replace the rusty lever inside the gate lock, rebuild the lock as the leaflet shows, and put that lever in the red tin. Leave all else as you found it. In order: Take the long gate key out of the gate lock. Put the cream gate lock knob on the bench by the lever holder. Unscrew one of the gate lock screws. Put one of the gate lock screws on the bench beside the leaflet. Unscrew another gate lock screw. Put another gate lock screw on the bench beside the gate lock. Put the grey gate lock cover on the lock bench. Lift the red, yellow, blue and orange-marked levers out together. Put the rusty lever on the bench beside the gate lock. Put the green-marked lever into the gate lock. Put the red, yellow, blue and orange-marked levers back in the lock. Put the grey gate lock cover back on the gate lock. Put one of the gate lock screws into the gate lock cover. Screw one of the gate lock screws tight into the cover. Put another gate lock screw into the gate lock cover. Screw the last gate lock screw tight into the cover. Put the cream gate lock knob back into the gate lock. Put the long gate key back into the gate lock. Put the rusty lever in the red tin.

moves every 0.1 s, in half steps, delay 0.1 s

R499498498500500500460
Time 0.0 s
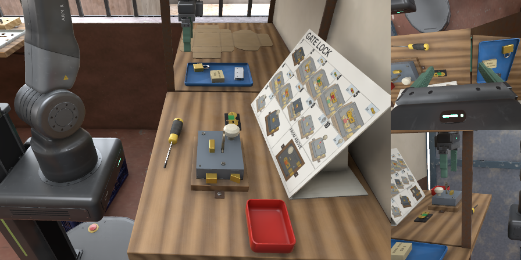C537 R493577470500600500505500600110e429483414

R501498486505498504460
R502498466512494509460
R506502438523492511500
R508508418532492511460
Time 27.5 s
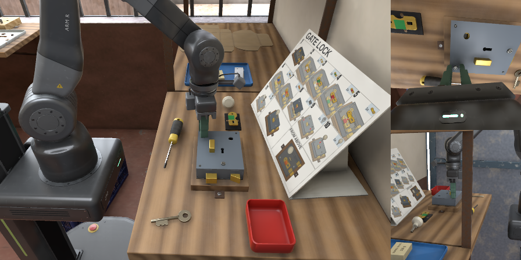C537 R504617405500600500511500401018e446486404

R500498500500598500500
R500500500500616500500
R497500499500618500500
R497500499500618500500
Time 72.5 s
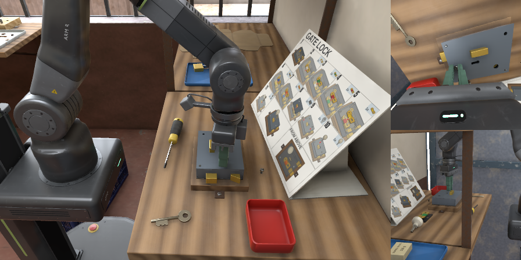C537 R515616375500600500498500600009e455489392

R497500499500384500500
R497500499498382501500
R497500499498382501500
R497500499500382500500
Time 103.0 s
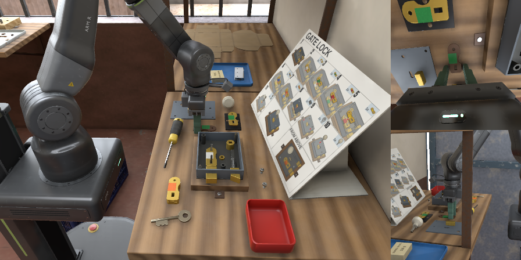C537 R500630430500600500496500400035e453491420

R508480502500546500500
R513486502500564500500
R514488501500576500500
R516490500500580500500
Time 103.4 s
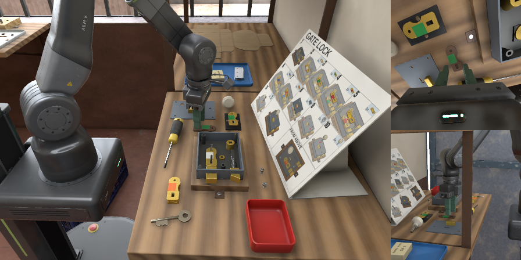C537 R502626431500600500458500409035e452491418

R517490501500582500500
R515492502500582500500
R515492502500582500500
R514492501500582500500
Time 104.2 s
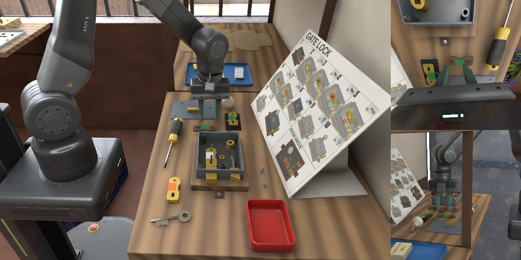C537 R510623432500600500401500512035e454492418

R515494502500582500500
R516496500499580498500
R516494500499580498500
R514494501502582499500
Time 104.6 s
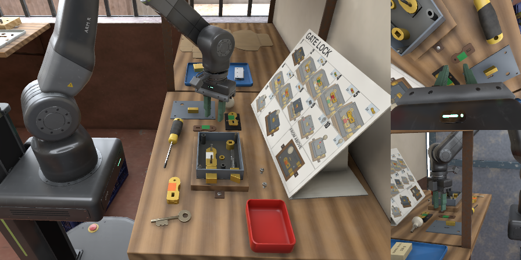C537 R514622432500600499427501568035e456492418

R514496501502582499500
R514496501500582500500
R514496501500582500500
R516496500500582500500
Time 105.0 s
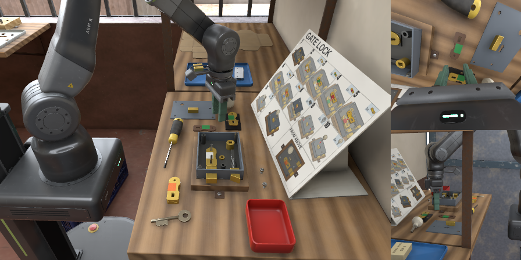C537 R517621433500600500481500598035e458493418

R516496500500582500500
R516496500500582500500
R514496501502582499500
R514498501502580499500
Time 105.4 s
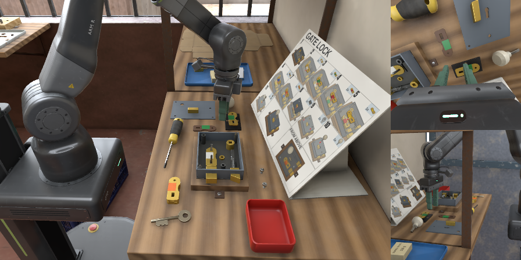C537 R521621433500600500543500590035e460494419

R514498501500580500500
R514500501500582500500
R516500500499582498500
R515500498499578498500
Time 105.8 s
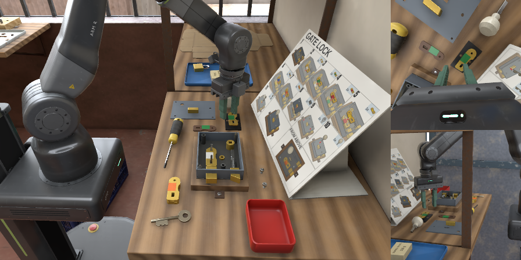C537 R525621433500600500587500548035e462496419

R513502499500572500500
R509506499500558500500
R506508499500540500500
R502504499502520499500
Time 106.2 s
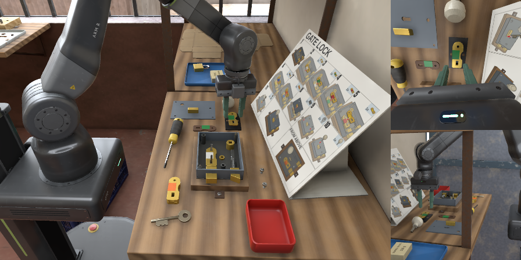C537 R528622433500600499600500501035e465497420

hold
hold
hold
hold
R497512499
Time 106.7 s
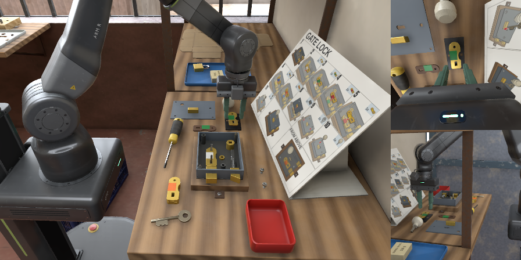C537 R528622433500600500600500496035e465497420

R497524499
R499524498
R499518498
R499510498
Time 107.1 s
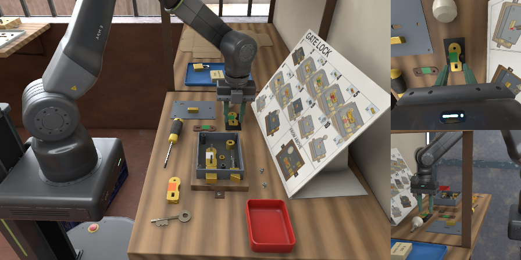C537 R528627433500600500600500496035e468499421

hold
hold
R496498498500500500465
hold
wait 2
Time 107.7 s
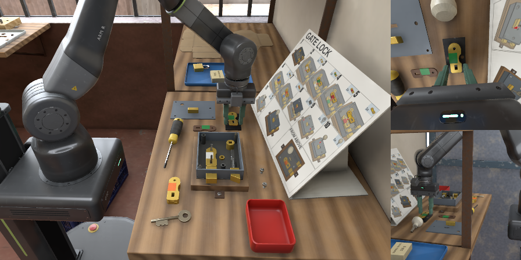C537 R528628433500600500600500496035e468500421

hold
hold
hold
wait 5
R497492499
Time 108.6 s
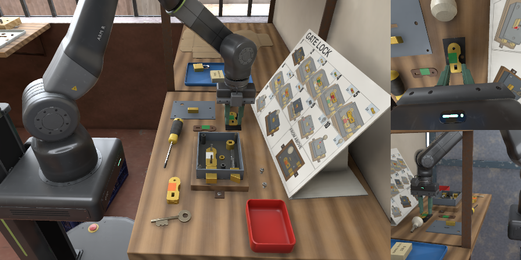C537 R528628433500600500600500496027e468500421

R497482495
R491460482
R484440463
R474442438
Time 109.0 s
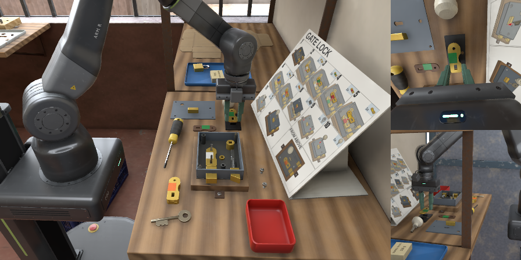C537 R526620429500600500600500496027e462495417

R466456418
R462470406
R461480402
R461490402
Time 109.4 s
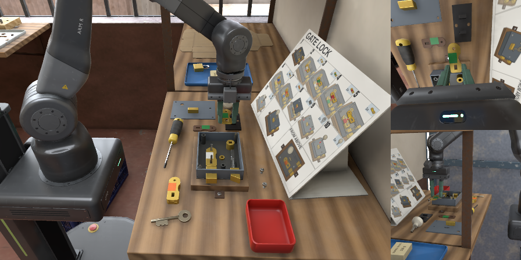C537 R519613410500600501600500496027e453489406

R461496402
R462504406
R465510411
R474514434
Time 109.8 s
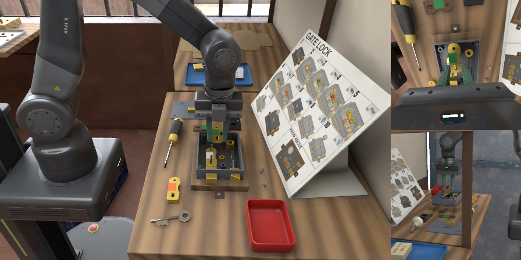C537 R510614389500600501600500496027e449486398

R485516460
R491510482
hold
hold
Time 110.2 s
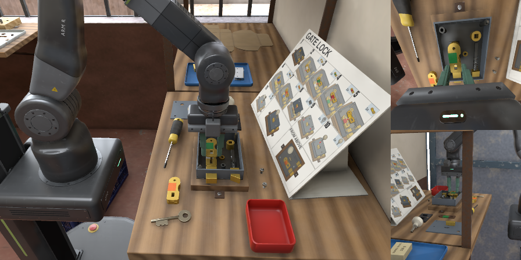C537 R508616383500600500600500496027e450487396

R498500501
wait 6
R500498500
hold
R500500500
R498500501
hold
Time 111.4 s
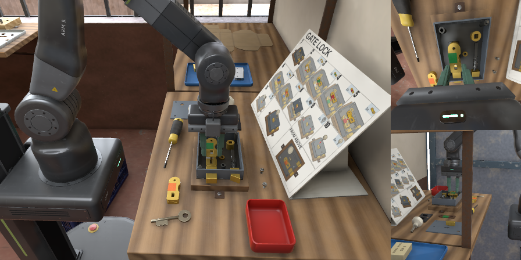C537 R508616383500600500600500496027e450487396

hold
R499500498
R499504498
R499510498500502500500
R497514499
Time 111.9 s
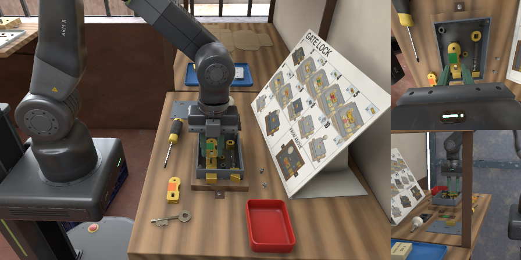C537 R508617383500600500600500496027e451487396

R498518501
R498518501
R497518499
R497516499
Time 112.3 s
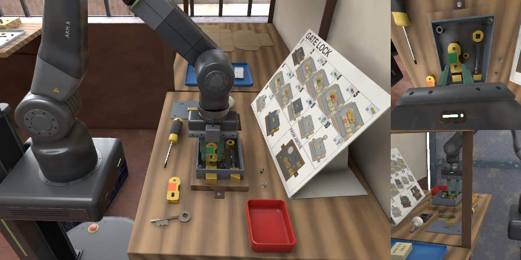C537 R508621383500600500600500495027e455489396

R500510500
R500504500
hold
hold
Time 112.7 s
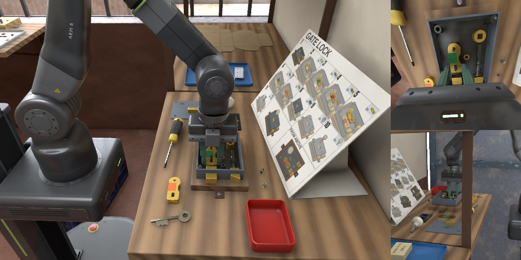C537 R508623383500600500600500495027e456489396

R498500501500500500510
R498500501500500500508
hold
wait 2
R499500498
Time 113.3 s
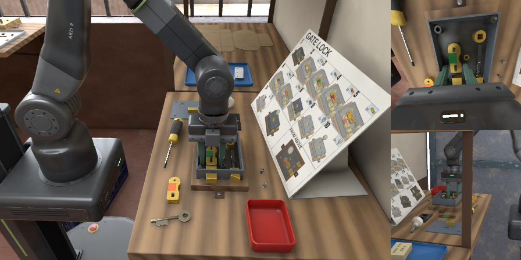C537 R508623383500600500600500495035e456489396

R499486498
R497460499
R487450489
R468458470
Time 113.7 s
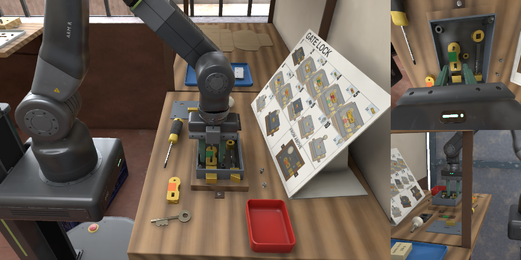C537 R508618383500600500600500495035e450487395

R448474450
R431490432
R422508426497500499500
R423524428
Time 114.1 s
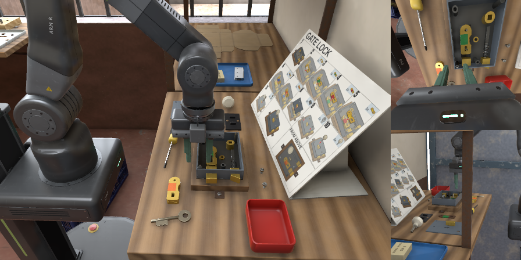C537 R496614371500600500600500495035e440483391

R440536443
R466542467
R486534485
hold
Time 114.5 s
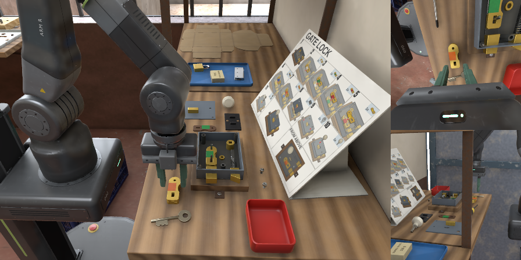C537 R485622361500600499600500495035e444485386

hold
R498500501
hold
R500506500
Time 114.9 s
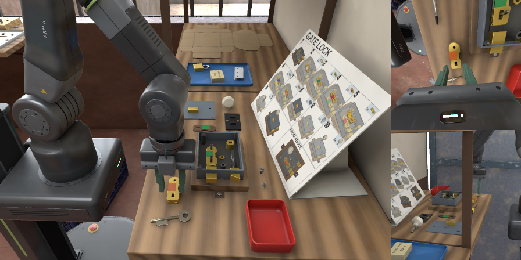C537 R485623360500600499600500495035e444485386

R500518500
R500532500503498501500
R498540501
R500534500500500500500
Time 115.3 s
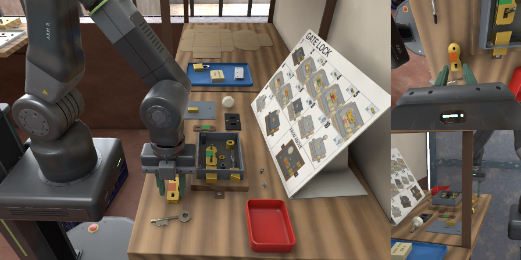C537 R485628360500600500600500496035e452488384

R498516501
hold
hold
R500498500500500500465
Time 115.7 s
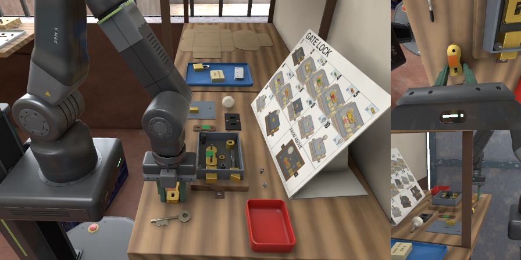C537 R485631360500600500600500496035e454489384

hold
hold
R498500501
hold
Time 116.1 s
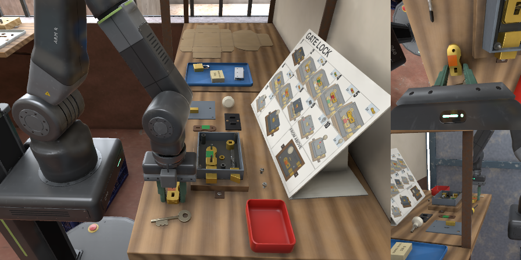C537 R485631360500600500600500496028e454489384

hold
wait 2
R498494501
R499484503
R504458507
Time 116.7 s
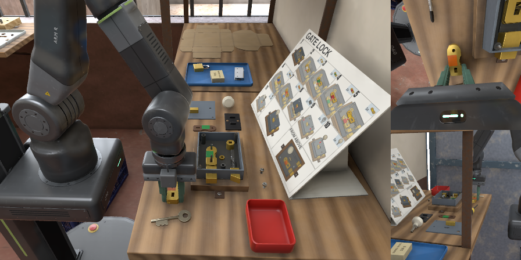C537 R485630360500600500600500496028e452488384

R513434513
R528426530
R545436547
R559456558
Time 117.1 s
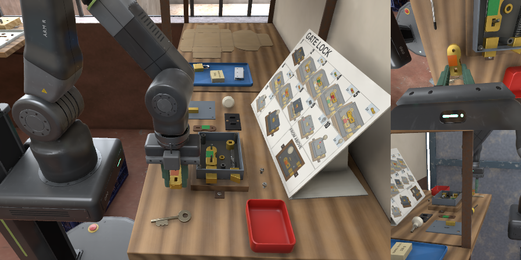C537 R489617365500600500600500496028e440483390

R565474564
R565492564
R560508560
R542516542
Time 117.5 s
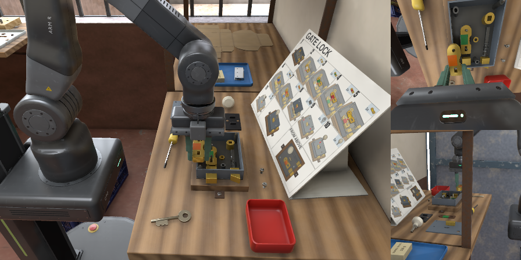C537 R503613379500600499600500496028e446485395

R523518526
R509512511
hold
hold
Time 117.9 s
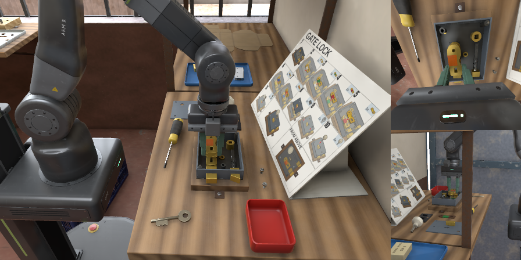C537 R509616384500600500600500496028e450487396

hold
R497500499
R497502499500502500500
R498506501
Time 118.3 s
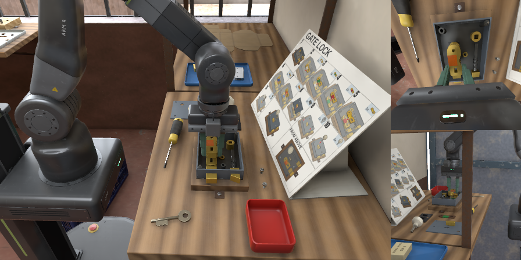C537 R508617384500600500600500495028e450487396

R498512501
R497514499
R497514499
R498512501
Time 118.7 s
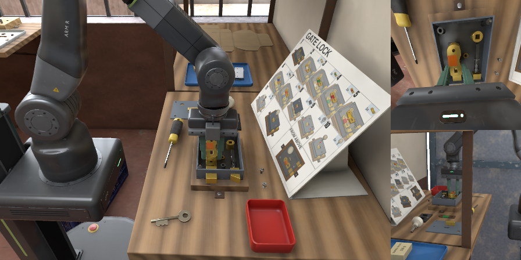C537 R508620384500600500600500495028e453488396

R498512501
R500508500
R499504498
R497500499
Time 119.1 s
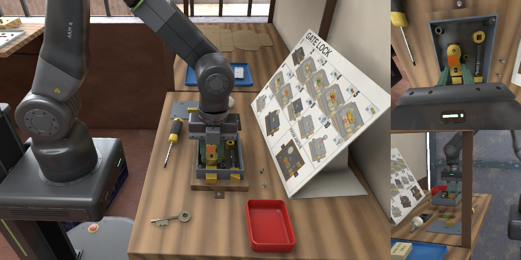C537 R509622384500600500600500495028e455489396

hold
hold
R498500501500500500510
R498500501500500500507
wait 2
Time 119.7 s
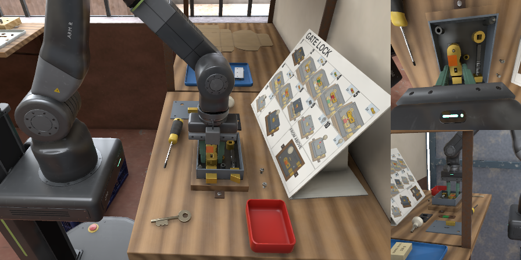C537 R508622384500600500600500495037e455489396

R497488499
R497468499
R497458514502490499493
R492464540500474500500
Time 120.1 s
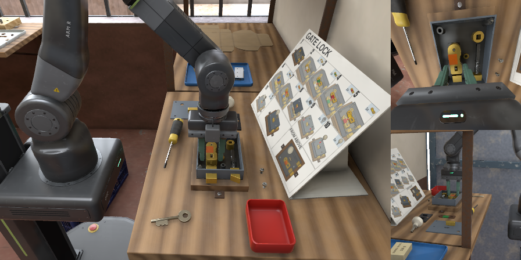C537 R508618384500600500600500496028e450487396

R486476569500456500500
R484486592500440500500
R481496603500432500500
R479504607500430500500
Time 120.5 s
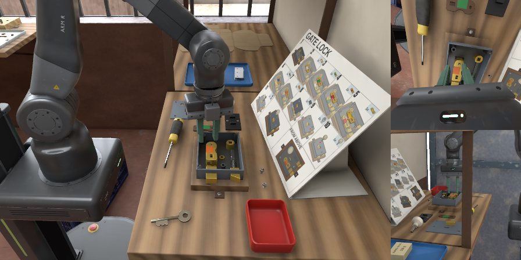C537 R505613401500600499594500533028e444485403

R479508607500430500500
R481510608503430501500
R481512608503430501500
R480514606501430502500
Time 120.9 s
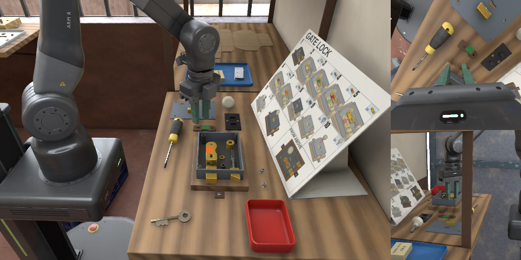C537 R501615425500600499564500577028e443486412

R479518604500432500500
R482522600502434499500
R486524584503444501500
R489522558501462502500
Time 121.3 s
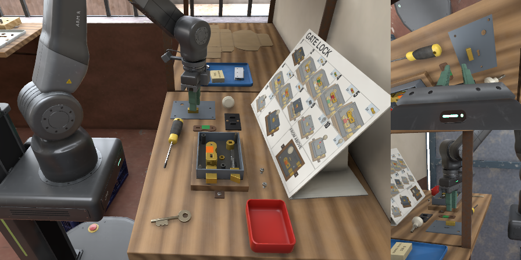C537 R497620447501600499518501598028e445489424

R495516534501478502500
hold
hold
R499498498502500499500
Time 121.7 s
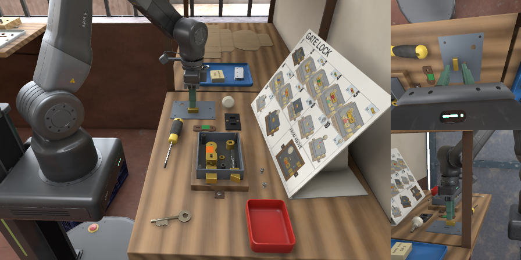C537 R496622454500600499504501600028e446491427

hold
R499500498
hold
hold
hold
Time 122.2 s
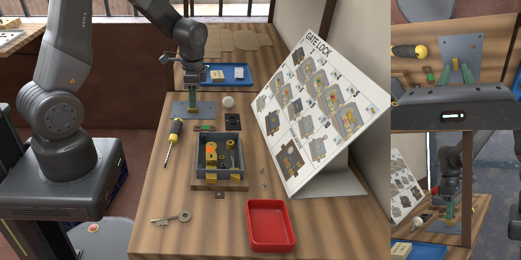C537 R496623454500600500504500600028e446491427

hold
hold
hold
R500498496
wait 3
R497510499
R497522499
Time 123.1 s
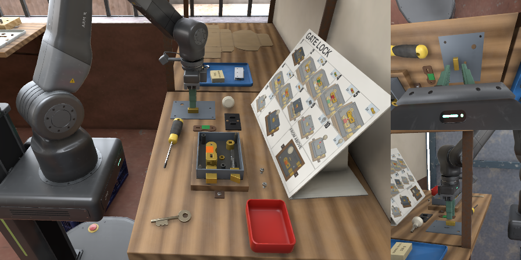C537 R496623453500600500504500600028e446491427

R499532498
R501534497
R499522498
hold
